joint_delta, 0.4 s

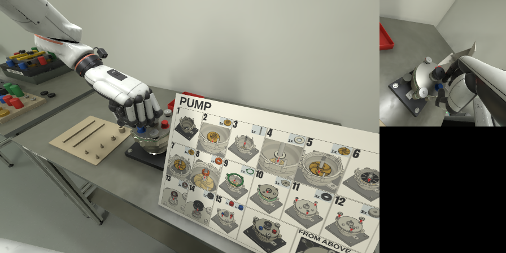R joints -20 20 113 -62 88 100, 502 20 993, -14 -5 -99, 0 -100 5, 10, tips 24 45 155, 25 89 157, 9 62 105, -14 57 93, -30 56 83. Torso joints 586. Camera 136 -216 1321, 76 17 -63, 18 -98 -5

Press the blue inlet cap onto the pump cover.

R498506509499478510501t500499500i500501500m500500500r500500501l500500501
